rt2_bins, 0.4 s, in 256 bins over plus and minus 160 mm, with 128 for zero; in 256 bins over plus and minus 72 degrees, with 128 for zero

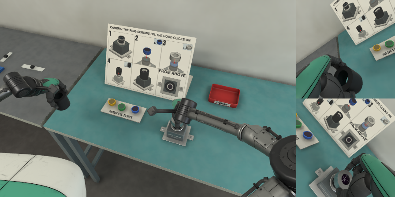R 531 -283 903, -1 0 -100, 100 -5 -1, 28, tips 17 17 124, 15 74 125, 7 45 63, -10 42 56, -21 41 52. L 595 179 972, 0 0 -100, -99 17 0, 49, tips 15 -14 124, 23 -79 126, 6 -77 126, -10 -43 56, -22 -42 51. Camera 30 -219 1636, 64 5 -77, 1 -100 -6

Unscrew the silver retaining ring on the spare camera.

0 128 127 128 128 127 176 221 128 128 128 128 128 128 128 128 128 128 129 128 128 129 127 128 128 128 128 128 128 164 128 128 128 128 128 128 128 128 128 128 128 128 128 128 128
